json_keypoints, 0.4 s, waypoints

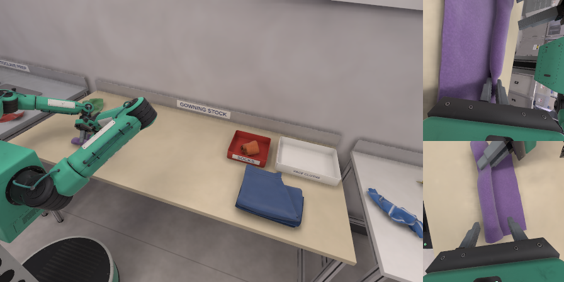R 536 -44 63, 20 30 -93, 98 -3 20, 64. L 549 107 28, -76 -30 -58, -61 3 79, 10. Base. Camera -236 -860 901, 76 18 -62, 29 -96 7
{"right": {"points": [512.3, -80.9, 175.2, 494.9, -43.1, 55.1, 576.9, -45.6, 71.6]}, "left": {"points": [640.3, 142.9, 96.8, 539.8, 107.6, 39.5, 558.0, 106.8, 15.8]}, "base": [0.0, 0.0, 0.000]}

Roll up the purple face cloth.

{"right": {"points": [504.0, -84.4, 157.1, 489.6, -58.6, 33.5, 571.3, -61.3, 51.8]}, "left": {"points": [640.3, 142.9, 96.6, 540.5, 107.6, 38.5, 557.0, 106.9, 17.0]}, "base": [0.0, 0.1, 0.000]}
